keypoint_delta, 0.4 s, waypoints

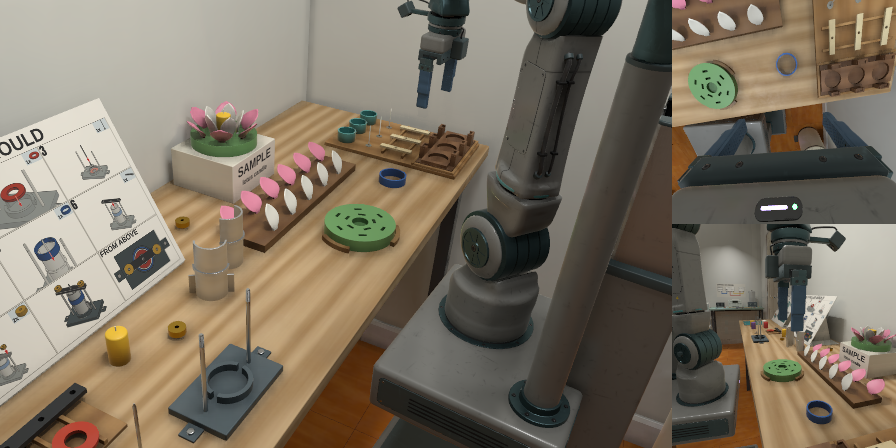R 222 422 1195, 0 100 0, 51 0 86, 110. Camera 649, 3 52 85, 100 -6 0

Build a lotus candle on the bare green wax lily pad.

R492585498
